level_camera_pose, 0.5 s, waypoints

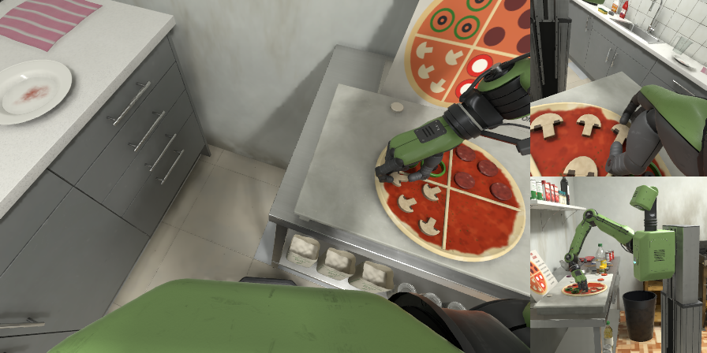R 268 469 237, 1 98 -18, -100 0 -6, 18, tips 16 23 107, 17 68 108, 6 45 64, -10 43 57. Camera 1440, 0 88 47, 100 0 0
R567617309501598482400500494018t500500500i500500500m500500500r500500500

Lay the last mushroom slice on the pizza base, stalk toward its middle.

R567618309501598482400500494003t500502499i501495499
